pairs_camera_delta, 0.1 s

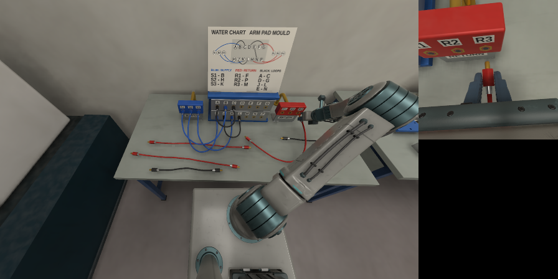R 569 -127 857, 2 0 100, 100 2 -2, 19. Base. Head 0 55. Camera 1538, 0 -57 -82

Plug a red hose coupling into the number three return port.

position x=+0 y=+3 z=+5 rotation rx=+0.0 ry=-0.2 rz=-0.3 grip=-19 | base forward=+0 left=+0 turn_left=+0.0 | head pan=+0.0 tilt=-0.1
